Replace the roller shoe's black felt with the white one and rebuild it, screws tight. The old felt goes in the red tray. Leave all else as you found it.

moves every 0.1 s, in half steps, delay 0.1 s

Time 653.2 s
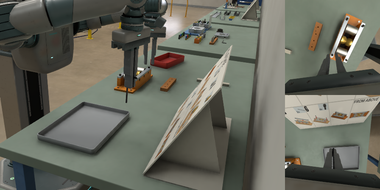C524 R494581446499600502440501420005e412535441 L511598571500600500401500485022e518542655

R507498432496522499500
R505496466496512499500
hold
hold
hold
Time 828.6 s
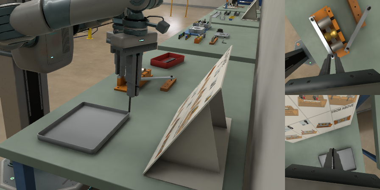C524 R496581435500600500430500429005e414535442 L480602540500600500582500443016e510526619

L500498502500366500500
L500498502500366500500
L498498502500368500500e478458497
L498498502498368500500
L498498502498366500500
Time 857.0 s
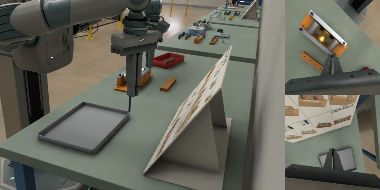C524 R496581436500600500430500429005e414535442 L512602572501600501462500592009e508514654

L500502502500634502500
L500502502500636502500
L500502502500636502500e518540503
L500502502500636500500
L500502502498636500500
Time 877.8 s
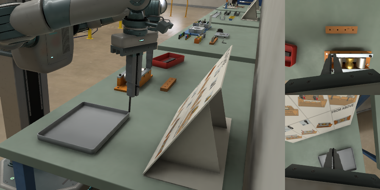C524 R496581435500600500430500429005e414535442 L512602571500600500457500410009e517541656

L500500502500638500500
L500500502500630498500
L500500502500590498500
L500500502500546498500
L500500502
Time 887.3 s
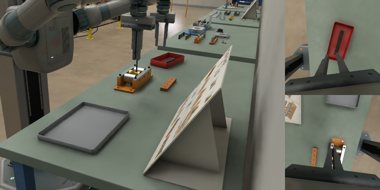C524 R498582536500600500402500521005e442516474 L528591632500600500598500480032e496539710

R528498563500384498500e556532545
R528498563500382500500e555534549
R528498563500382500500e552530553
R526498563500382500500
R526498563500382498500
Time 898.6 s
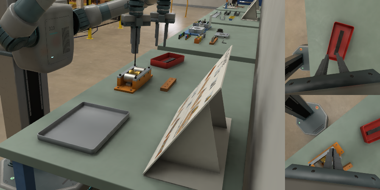C524 R494588581500600500591500541005e442487520 L528591632500600500598500480032e496538710

hold
R498496500
R498494500
R498488500
R498480500500498498500
R496470497500490498500
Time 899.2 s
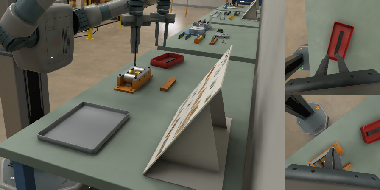C524 R494588581500600500591500541005e442487520 L528591632500600500598500480032e496538710

R495462493500478498500
R492474485500450500500
R492482476500424500500
R491492470500402500500
R489496468500390500500
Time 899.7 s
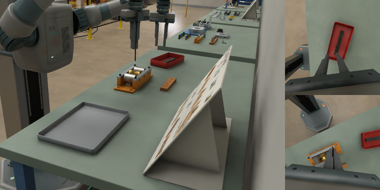C524 R493582578501600500571499570005e443490511 L528591633500600500598500480032e496538710

R487498468498384500500
R487498468498382500500e521548445
R489498468498382500500e519548446
R489498468500382500500e516550448
R489500468500380500500e516552450
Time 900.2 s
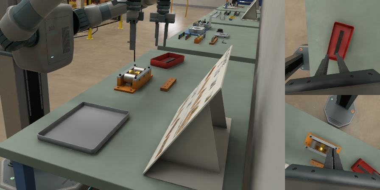C524 R491582571501600500488500599005e447500498 L528590633500600500598500480032e496538710

R487500466500380500500
R487498466498380500500
R487498468498382500500
R489498468498382500500
R489500468500382500500e508548463
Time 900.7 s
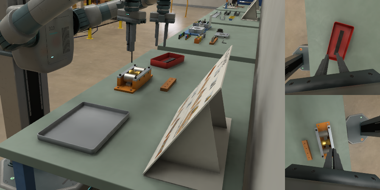C524 R489582564501600500413501549005e449512487 L528591632500600500598500480032e496538710

R489500468500380500500e506546464
R487500468500380500500e503546466
R487498468498380500500e505548468
R487498468498382500500e505548470
R489498468498382500500e503546470
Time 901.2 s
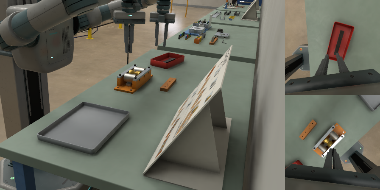C524 R487582556501600500409501459005e450522479 L528591632500600500598500480032e496538710

R489500468500380500500e500544472
R489498468500380500500
R487498466498380500500
R487498468498382500500
R487498468498382500500e496534477
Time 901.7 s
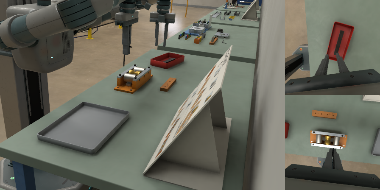C524 R485582549501600501480501402005e450532472 L528591632500600500598500480032e496539710

R489498470500386500500e485510477
R488498472498394500500e485504479
R492498476498416500500e490508484
R493500483498440500500
R495500491500466500500
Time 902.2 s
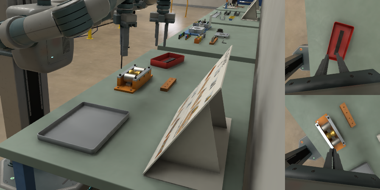C524 R483582543500600500556500417005e447534468 L528590632500600500598500480032e496538710

hold
hold
hold
hold
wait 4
R496504497500496500500
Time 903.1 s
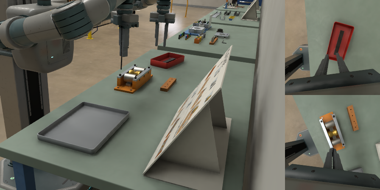C524 R483582542500600500564500423005e447535468 L528591632500600500598500480032e496538710

R494510497500490500500
R492518497500486500500
R492520497500486500500
R492516497500490500500
R494512497
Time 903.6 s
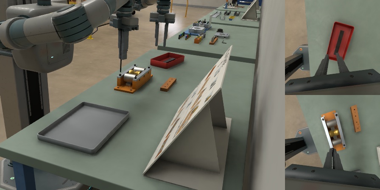C524 R482586542500600500570500429005e447538467 L528591632500600500598500480032e496538710

R496510499
R498510500
R498508500
R498506500
hold
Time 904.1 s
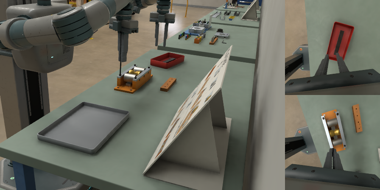C524 R482588542500600500571500429005e448540467 L528591632500600500598500480032e496538710

hold
hold
R501500496500542498500
R501500492500586498500e487478494
R502500488500616498500e482474489
R502500486500622500500e481470491
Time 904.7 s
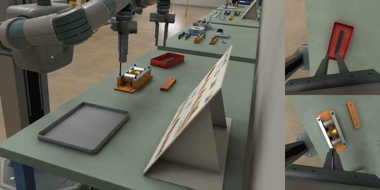C524 R482588541500600500545500411005e446537466 L528591632500600500598500480032e496539710

R500500486500624500500e483472493
R498500488500624500500e481470493
R494500487500624500500e481472493
R492500489500624500500e481468495
R492500489500624500500e481468495
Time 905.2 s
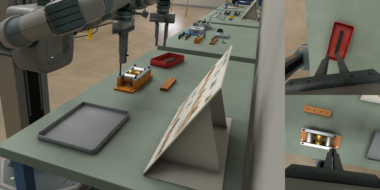C524 R483588539500600500460500408005e442531464 L528591633500600500598500480032e496539710

R489500490500622500500e480468497
R487500492500622500500e480466499
R486500496500624500500e480464501
R486500498498624500500e483462505
R486500500498624500500e485462508
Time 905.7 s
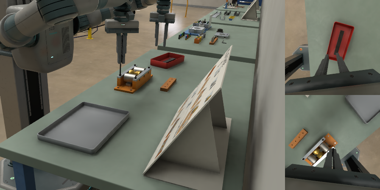C524 R481588537500600501402500481005e437523463 L528591632500600500598500480032e496538710

R488500502500624500500e484462510
R487500504500624500500e484460512
R489500506500624500500e485458516
R491500507500620500500e487458518
R493500507500604500500e489464518
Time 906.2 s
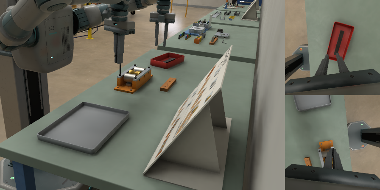C524 R478588538500600500436500577005e432511467 L528591632500600500598500480032e496539710

R495500505500586500500e491470517
R497500506500572500500
R497500504500568500500
R497500504500568498500
R497500504500566498500
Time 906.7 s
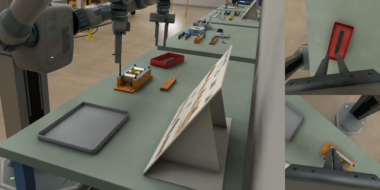C524 R477588540499600500495500600005e430505470 L528591633500600500598500480032e496539710

R497500504498554498500
R498500502498538500500
R496498497500490500500
hold
R496498497
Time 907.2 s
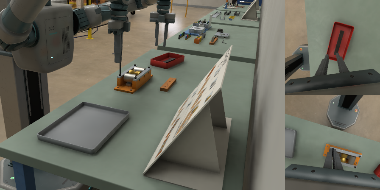C524 R477588540500600500517500598005e430504471 L528591633500600500598500480032e496539710

hold
hold
R498496500 L489494482493502503500
R498494500 L478490458485504506500
R498488500 L462484423474506510500
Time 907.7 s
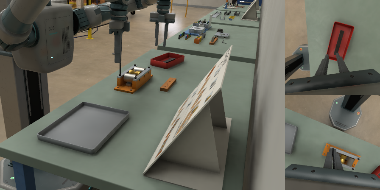C524 R477588540500600500513500599005e430504471 L527590631499600498598500480032e496539709

R498484500 L446478394463508514500
R500476500502492498500 L436472370455512517500e515506482
R502474502505480497500 L431468359449512518500e515510482
R507476509511456494500 L428466355445512518500e517516480
R513482518516434488500 L428464355445512518500e522528479
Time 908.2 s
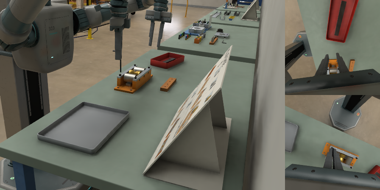C524 R478584540501600502509498600005e429504470 L517586608489595472596503472032e499539706

R521490524519412483500 L431464359445512516500e522528477
R524494526520398477500 L438466371449510514500
R526498528521392471500e511574459 L448470396458506511500
R526498528520392465500e508574461 L463478427470504507500
R526498530516392460500e510576463 L478486460481502503500
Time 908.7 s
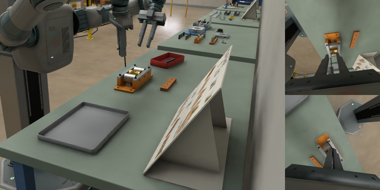C524 R483582546508598521437489577005e431519461 L502578577475575438593501464032e504545700

R526498530515394456500e511578467
R526498530512394451500 L496496497496500501500
R526498528510396447500 L498498500
R526496528509400443500
R524496528508402438500
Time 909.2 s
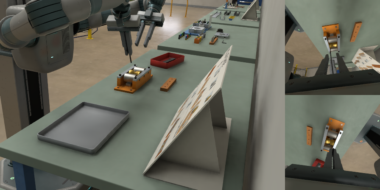C524 R490582553516590541401516504005e433536454 L500577574474571434593500463032e504546700

R524496528504404434500e505576483
R524496528503408430500e503576484
R524496528501414429500e504574488
R522496526501424431500e505572493
R517496519501440443500e501554494
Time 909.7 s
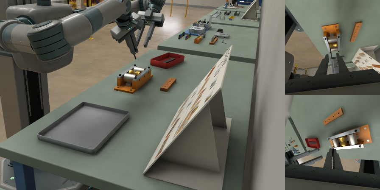C524 R495581560524577559443560445005e434552451 L500577574474571434593500463032e504546700

R512496512501458458500e502540498
R505496507500478476500
hold
hold
hold
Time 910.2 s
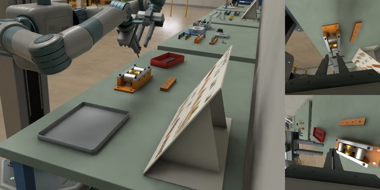C524 R498581562526571566474571434005e434557450 L500577574474571434593500463032e504546700

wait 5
L494504497
L493508493
L490518486502498502500
L489524482502496502500
L485530477502496502500
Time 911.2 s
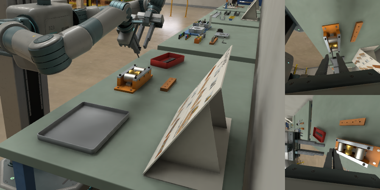C524 R498581562526571566474571434005e434557450 L500579572474571434593501463032e505547699

L486530475
L487526478500498502500
L489520482
L492514487
L493508491
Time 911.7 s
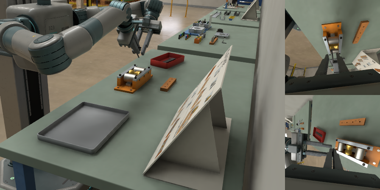C524 R498581562526571566474571434005e434557450 L497586567474571434594502465032e507548696

hold
hold
hold
L498498500502500500468
hold
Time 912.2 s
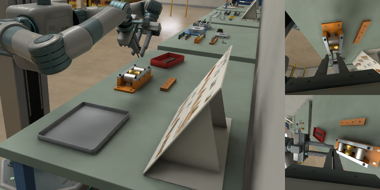C524 R498581562526571566474571434005e434557450 L497587567474571434594503465031e508548695

hold
hold
hold
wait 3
R498500500500500500528
hold
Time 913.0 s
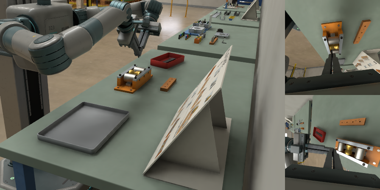C524 R498581562526571566474571434005e434557450 L497587567474571435594503465005e508548695

hold
R498498500
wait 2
R495492495
R492484487
R488470476
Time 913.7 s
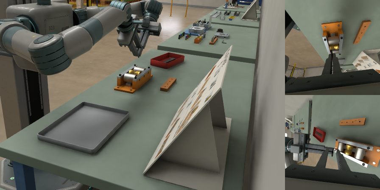C524 R497580561526571566474571434033e434557450 L497587567474571435594503465005e508548695

R482462463498500500500 L498498500
R476460446489502506500 L502498500500498500500
R469468428474502512500 L510500504504494503500
R461484405452506523500 L535504512515482510500
R453498387434508532500e500394524 L563508522527468519500
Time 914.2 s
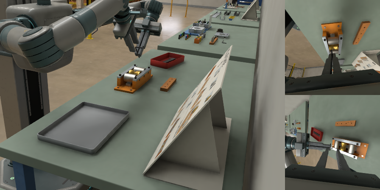C524 R493574550524578558470563428033e429552447 L498587567474572435594505468005e508548695

R449506376423510538500e510388538 L598512532542450527500
R450508379421512538540 L621516540552436531500
R459504400432510530540 L635516544556426529500e510444447
R471502429450508520537 L641516545554420527500e512444439
R482500459472504512500 L642514547553416521500e511444431
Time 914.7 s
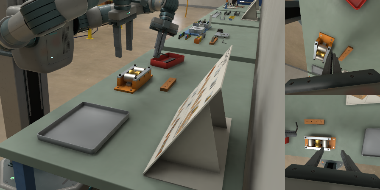C524 R484575525504600509454509411081e430530454 L523590575481586453594530516005e509541689

L642514547552414516500e513448421
L642514547551412510500
L642514547550410506500
L640514547547408499500
L634518546543412495500
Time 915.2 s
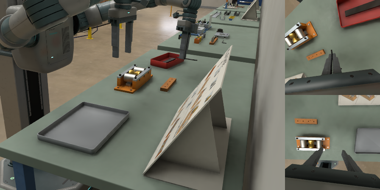C524 R483575522500600500453500412080e431527456 L558595587493598483550519585005e512529667

L613530538533426493500
L584546530526444492500
L550562518515466492500
L523570508
L506564503
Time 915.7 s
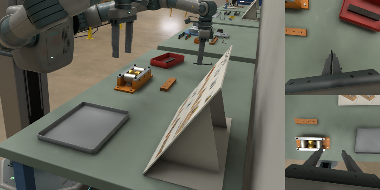C524 R483575522500600500453500412080e431527456 L576605593500600499513501599005e515533654

L500546502
L498524500
hold
hold
hold
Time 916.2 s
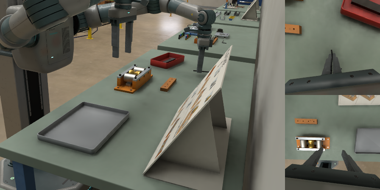C524 R483575522500600500453500412080e431527456 L576612593500600499513501599005e516536654

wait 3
R498498502
hold
hold
L498502502
L498508502
L497516504
L497520504502498500500e502508490
L497518504
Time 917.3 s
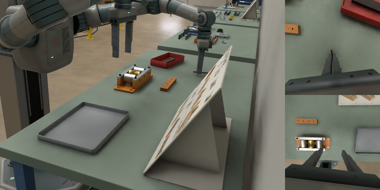C524 R483575522500600500453500412080e431527457 L576615593500600500512500599005e517537654

L498514502
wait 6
L498500502
hold
hold
L498500502500500500525
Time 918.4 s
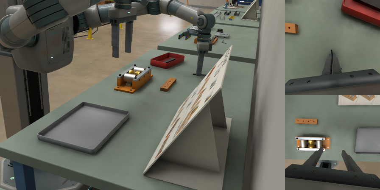C524 R483575522500600500453500412080e431527457 L576616593500600500512500599005e517537654

hold
hold
hold
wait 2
L496494499
L496484499
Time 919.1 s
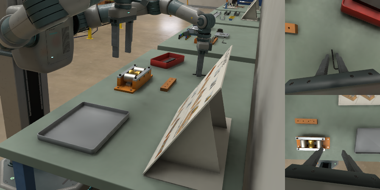C524 R483575522500600500453500412080e431527457 L576616594500600500512500599030e517537654

L492462501
L487436504
L476408508
L468386513
L461376516
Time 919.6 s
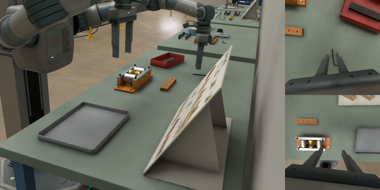C524 R483575522500600500453500412080e431527457 L573602595500600500512500599030e514529657

L461380516500500500540
L468404511500500500540
L476432508500500500540e486466498
L487464504502500502518
L493484503
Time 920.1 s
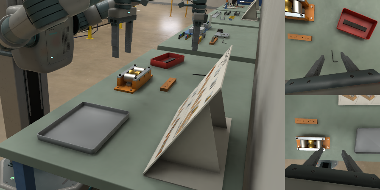C524 R483575522500600500453500412080e431527457 L567582597501600500512500599080e509519661

hold
L498498502500500500500
hold
hold
hold
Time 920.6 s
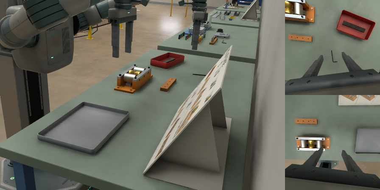C524 R483575522500600500453500412080e431527457 L567582597500600500512500599080e509519661

hold
L498498500
hold
hold
hold
